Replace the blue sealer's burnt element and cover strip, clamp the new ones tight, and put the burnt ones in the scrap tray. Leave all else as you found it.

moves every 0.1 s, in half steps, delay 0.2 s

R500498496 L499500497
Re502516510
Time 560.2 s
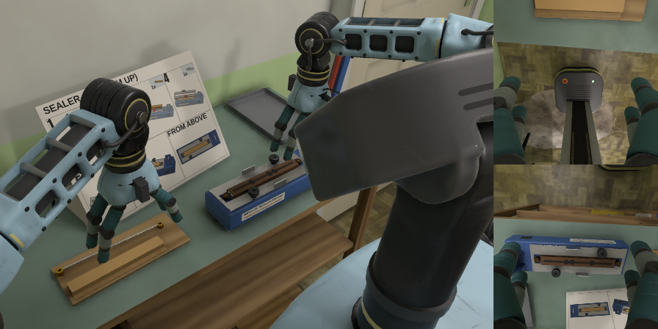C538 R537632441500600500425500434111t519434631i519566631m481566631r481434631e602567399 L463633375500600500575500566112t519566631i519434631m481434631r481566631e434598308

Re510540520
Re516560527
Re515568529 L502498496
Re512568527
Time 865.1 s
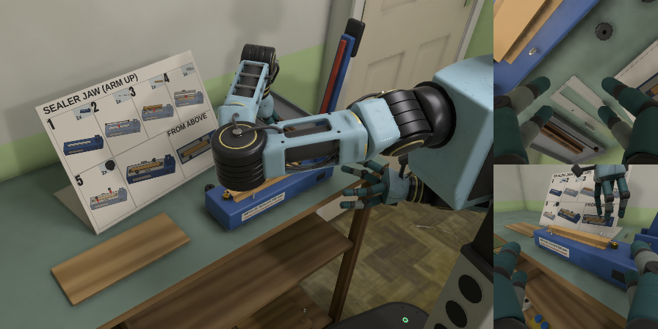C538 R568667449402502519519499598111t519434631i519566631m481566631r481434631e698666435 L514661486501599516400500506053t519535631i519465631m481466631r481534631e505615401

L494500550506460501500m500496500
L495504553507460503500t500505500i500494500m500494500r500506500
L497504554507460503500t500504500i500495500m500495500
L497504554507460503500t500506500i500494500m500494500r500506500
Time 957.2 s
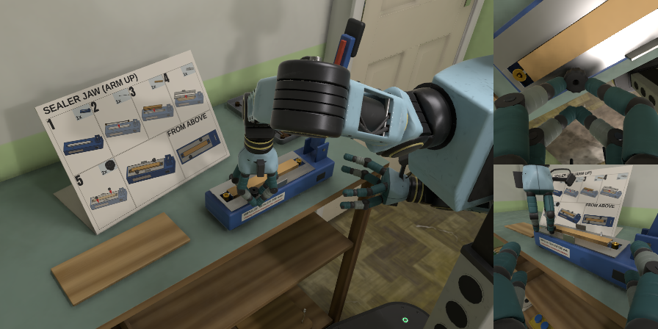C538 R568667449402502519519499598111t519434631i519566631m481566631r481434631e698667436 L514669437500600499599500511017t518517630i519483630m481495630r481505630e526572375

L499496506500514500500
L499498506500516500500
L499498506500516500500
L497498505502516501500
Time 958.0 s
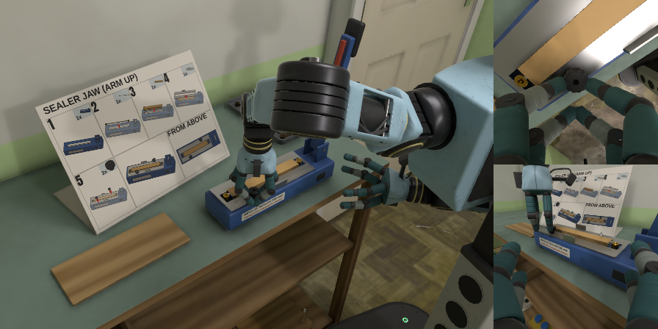C538 R568667449402502519519499598111t519434631i519566631m481566631r481434631e699667436 L513669437500600499600500498017t518517630i519483630m481495630r481505630e526572375

hold
hold
hold
L501500503500500500500
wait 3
L502500501
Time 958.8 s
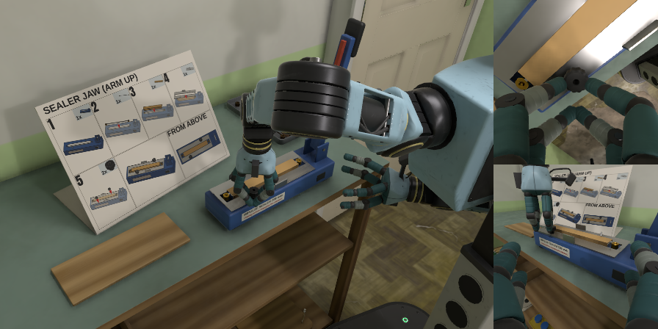C538 R568667449402502519519499598111t519434631i519566631m481566631r481434631e698667436 L513669437500600499600500494017t518517630i519483630m481495630r481505630e526572375

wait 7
Lt501481492i499530484m500528481r500472481
Lt500493497i500512495m500512494r500488494
Lt500501500i500499500m500499500r500501500
Lt500503500i500497500m500497500r500503500
Lt500504500i500496500m500495500r500505500
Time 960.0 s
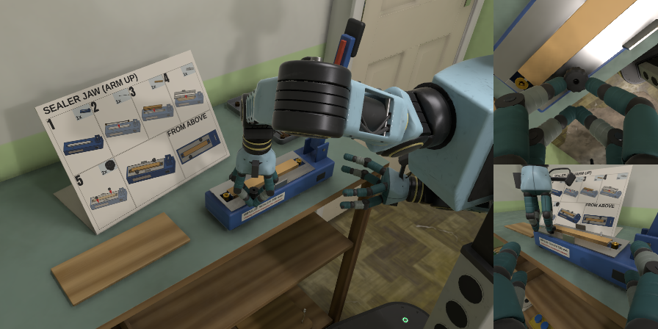C538 R568667449402502519519499598111t519434631i519566631m481566631r481434631e698667436 L513669436500600499600500494017t519517630i519483630m481495630r481505630e526572375

Lt500509500i500491500m500484500r500516500
Lt500509500i500490500
Lt500503501i500496501m500487500r500512500
L502498501500496500500t500498501i500501501r500506500
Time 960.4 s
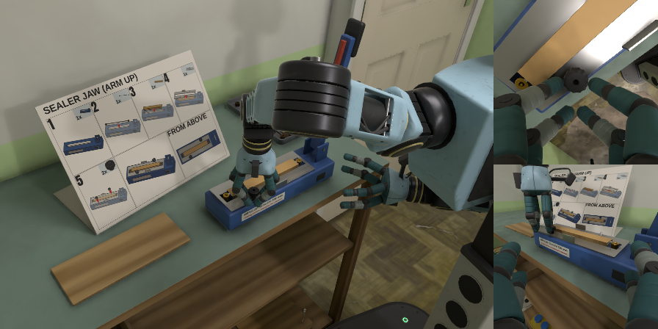C538 R568667449402502519519499598111t519434631i519566631m481566631r481434631e698667436 L513669437500600499600500494028t518522630i519478630m481489631r481511631e526572375

L507496503500468500500
L513496506500432500500
L518496508500406500500
L520496509502394501500
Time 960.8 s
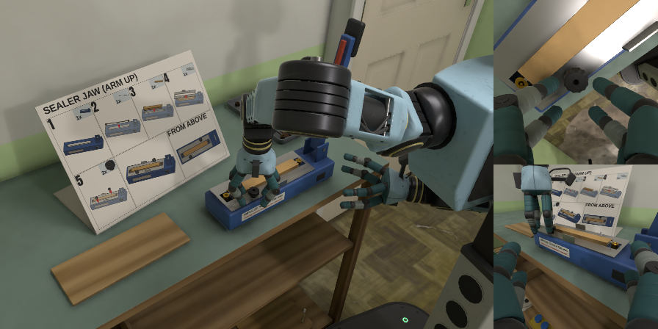C538 R568667449402502519519499598111t519434631i519566631m481566631r481434631e698667436 L513669437500600499600500499033t518525631i519475631m481476631r481523631e526572375

L519498511502390501500
L515498511500388500500
L513500515500388500500
L510500516500394500500
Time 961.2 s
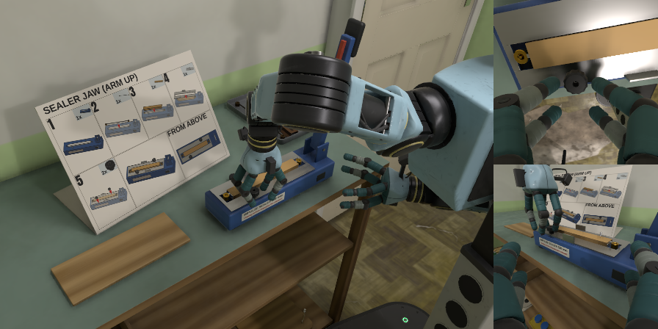C538 R568667449402502519519499598111t519434631i519566631m481566631r481434631e698667436 L516669438500600500584500554032t518524631i519476631m481476631r481524631e526570376

L508500512500422500500
hold
hold
hold
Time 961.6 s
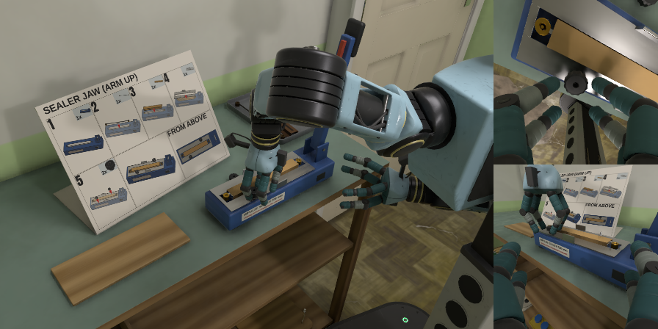C538 R568667449402502519519499598111t519434631i519566631m481566631r481434631e698667436 L518669440500600500538500592032t518524631i519476631m481476631r481524631e525570378

hold
hold
L504500500
hold
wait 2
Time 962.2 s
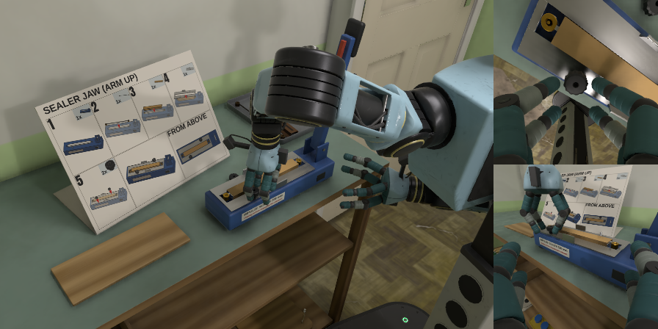C538 R568667449402502519519499598111t519434631i519566631m481566631r481434631e698667436 L518669441500600500532500595032t518524631i519476631m481476631r481524631e524570379

Lt500495500i500505500m500504500r500496500
hold
Lt500495500i500505500m500504500r500496500
Lt500495500i500505500m500504500r500496500
Lt500495500i500505500m500504500r500496500
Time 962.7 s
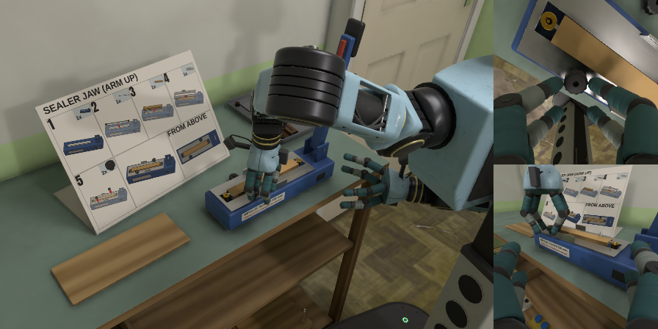C538 R568667449402502519519499598111t519434631i519566631m481566631r481434631e698667436 L518669441500600500532500595024t518520631i519480631m481479631r481521631e524570379

Lt500500499i500501500m500504500r500496500
Lt500501499m500504500r500496500
Li500500499m500504500r500496500
Lm500504500r500496500
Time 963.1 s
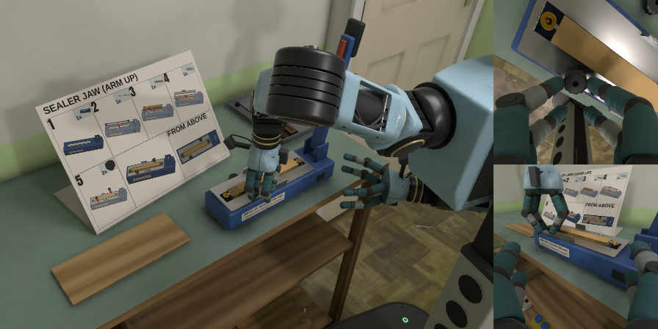C538 R568667449402502519519499598111t519434631i519566631m481566631r481434631e698667436 L518669441500600500532500595022t518519631i519481632m481483631r481516631e525570379

Lm500504500r500496500
Lm500504500r500496500
Lm500504500r500496500
Lm500504500r500498500
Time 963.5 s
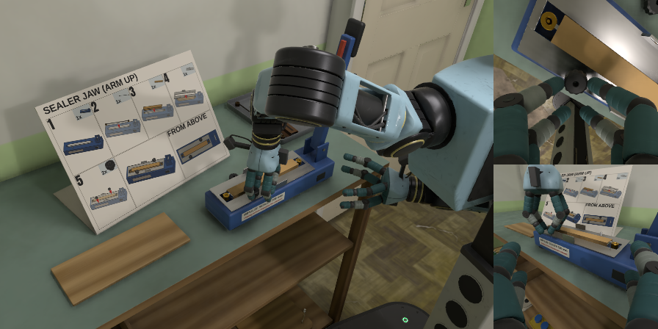C538 R568667449402502519519499598111t519434631i519566631m481566631r481434631e698667436 L518669441500600500532500595023t518520631i519480631m481487631r481512631e524570379

Lm500504500r500502500
Lm500504500
Lt500497499i500506498m500505498r500494498
Lt500487495i500521491m500518490r500479490
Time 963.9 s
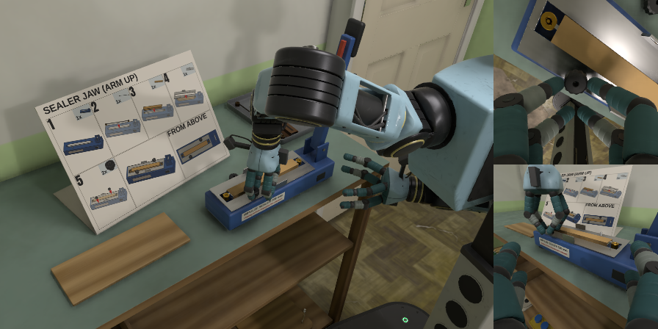C538 R568667449402502519519499598111t519434631i519566631m481566631r481434631e698667436 L518669441500600500532500595023t518519631i519480631m481492631r481510631e524570379

L502498501499502502500t500478490i500534482m500529480r500467480
L503498499499510502500t500476488i500536478m500531476r500467476
L501496498500516500500i500536479
L502496496500520500500r500469477
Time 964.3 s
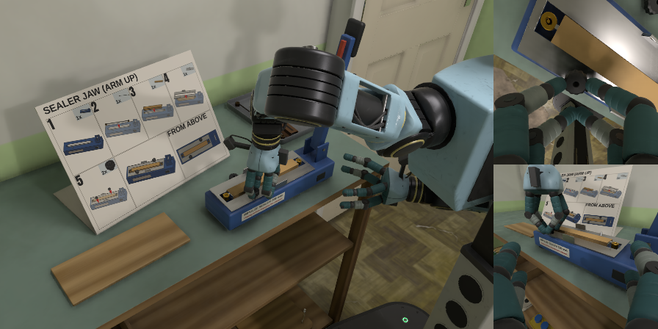C538 R568667449402502519519499598111t519434631i519566631m481566631r481434631e698667436 L518669441500600499533501594018t518517630i519483630m481496629r481506629e524570379

L502496496500520500500m500530477
L502496496502522501500
L501496498502522501500
L501496498500522500500
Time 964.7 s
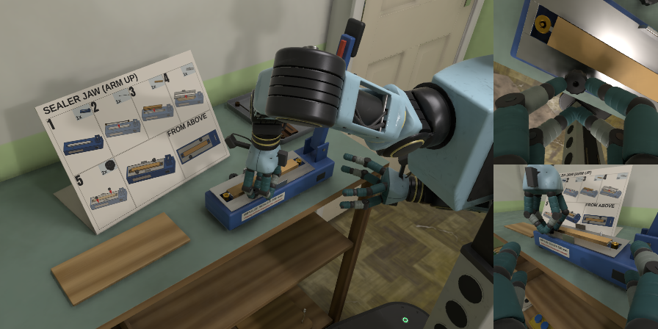C538 R568667449402502519519499598111t519434631i519566631m481566631r481434631e698667436 L518669440500600499545500589017t519517629i519483630m481496629r481505629e525570378

L501496498500520500500
L501496498500520500500
L501496498502522501500
L501496498499522502500
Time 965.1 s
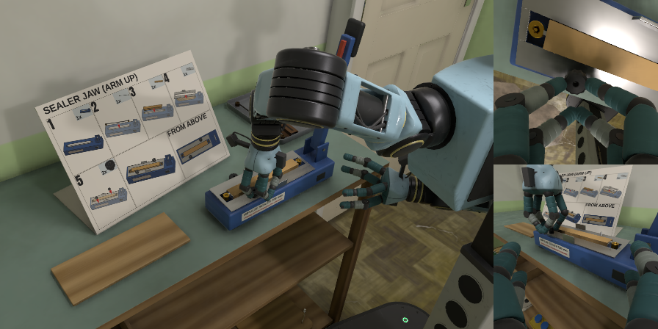C538 R568667449402502519519499598111t519434631i519566631m481566631r481434631e698667436 L518669440500600499554500584017t519517629i519483630m481496629r481505629e525570378

L501496498499522502500
L501496498500522500500
L501496498502518501500
hold
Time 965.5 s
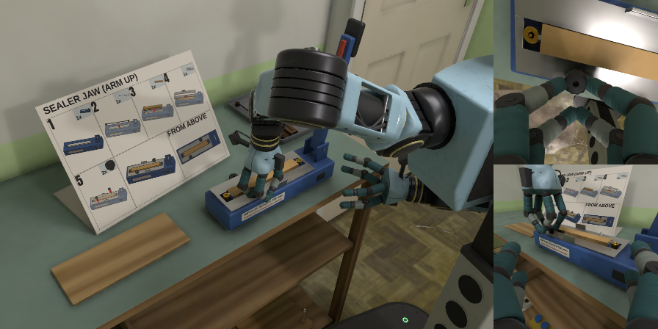C538 R568667449402502519519499598111t519434631i519566631m481566631r481434631e699667436 L517669439500600499564501577017t519517629i519483630m481496629r481505629e525570378

hold
L502496501500502500500
hold
hold
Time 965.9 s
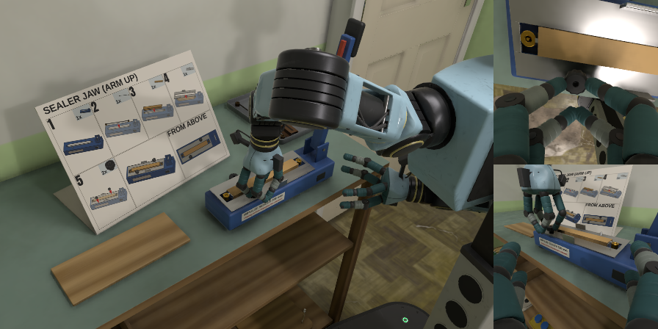C538 R568667449402502519519499598111t519434631i519566631m481566631r481434631e699667436 L517669439500600500569500573017t519517629i519483630m481496629r481505629e526570377

L502496501500508500500
L503496499500514500500
L501498498502520501500
L501498498502522501500
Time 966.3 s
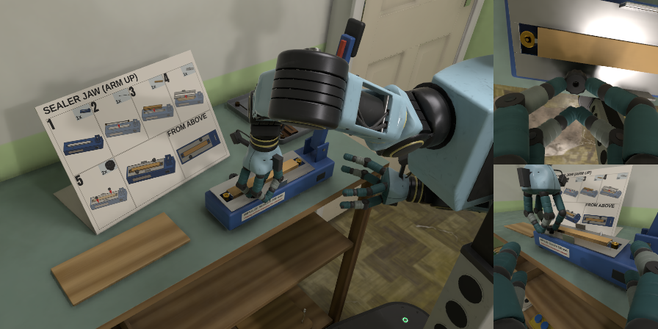C538 R568667449402502519519499598111t519434631i519566631m481566631r481434631e698667436 L517669439500600499570500571017t519517629i519483630m481496629r481505629e526570377

L501498498502522501500
L500496500500522500500
L498496499500522500500
L498496499500522500500
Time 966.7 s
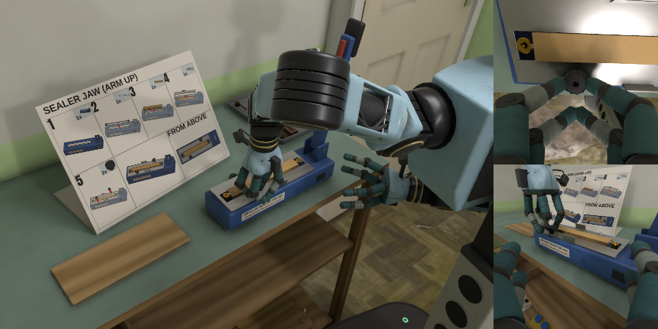C538 R568667449402502519519499598111t519434631i519566631m481566631r481434631e698667436 L517669438500600500578500562017t519517629i519483630m481496629r481505629e526570377

L498498499500522500500
L500498500500522500500
L501498498500522500500
L501496498500522500500
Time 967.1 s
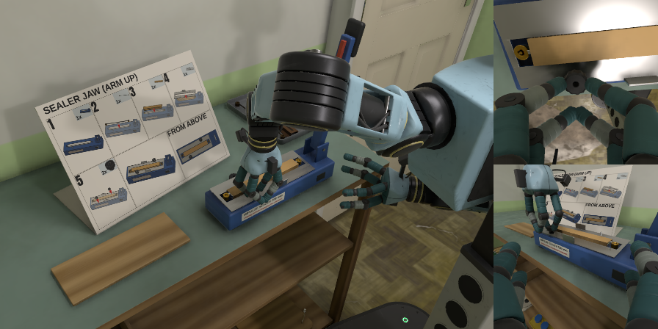C538 R568667449402502519519499598111t519434631i519566631m481566631r481434631e698667436 L516669438500600499585500552017t519517629i519483630m481496629r481505629e526570377

L500498500500522500500
L500498500500520500500
L502498501502514501500
hold
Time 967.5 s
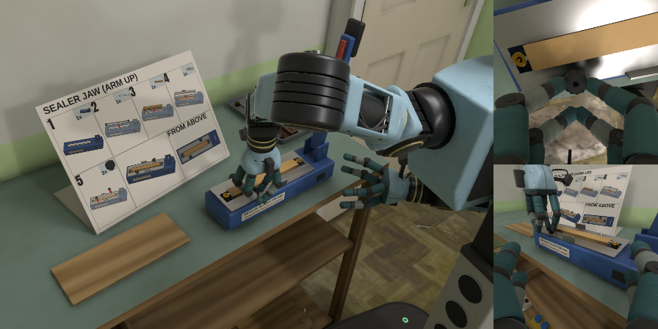C538 R568667449402502519519499598111t519434631i519566631m481566631r481434631e698667436 L516669438500600499591500541017t519517629i519483630m481496629r481505629e526570376

hold
hold
L502498501500508500500t500478490i501536478
L502498501500516500500
L500498500500520500500
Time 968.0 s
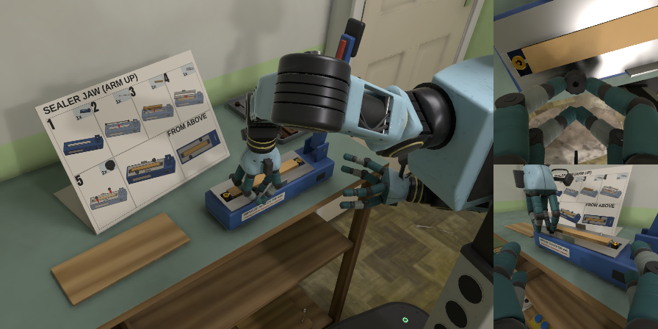C538 R568667449402502519519499598111t519434631i519566631m481566631r481434631e698667436 L515669438500600500593500537017t519517629i519483630m481496629r481505629e526570376

L500498500500522500500
L500498500500522500500
L500498500500522500500
L500498500500522500500
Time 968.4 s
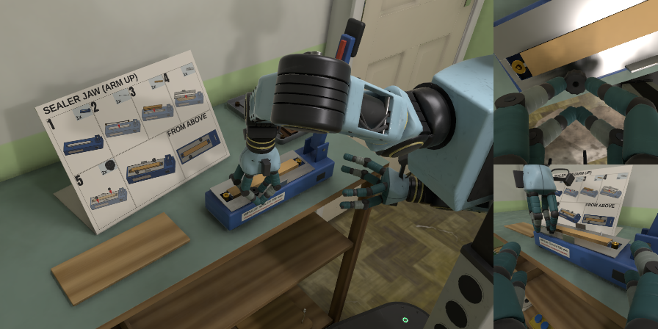C538 R568667449402502519519499598111t519434631i519566631m481566631r481434631e699667436 L515669437500600500596500528017t519517629i519483630m481496629r481505629e526571376

L500498500500522500500
L500498500500522500500
L499496502500522500500
L499496502500522500500
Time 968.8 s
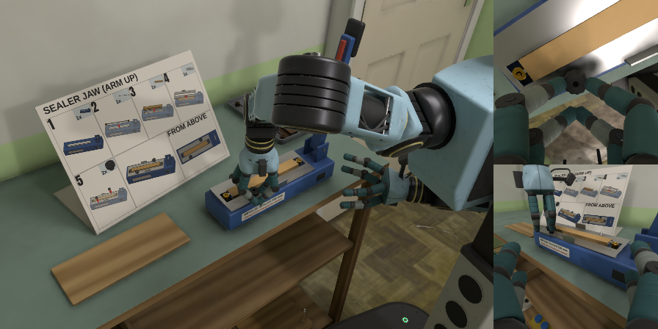C538 R568667449402502519519499598111t519434631i519566631m481566631r481434631e699667436 L514669437500600500599500516017t519517629i519483630m481496629r481505629e526571376

L499496502500522500500i501536478
L499496502500522500500i501536478
L499496502500520500500i501536478
L501496503500514500500i501536478
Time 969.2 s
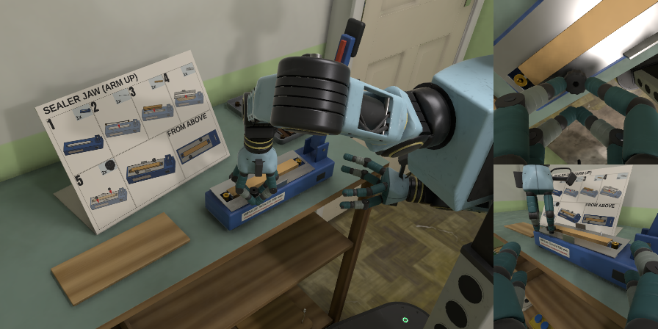C538 R568667449402502519519499598111t519434631i519566631m481566631r481434631e699667436 L514669437500600499600500503017t519517629i519483630m481496629r481505629e526571376

Li501536478
Li502536478
Li502536478
Li502536477
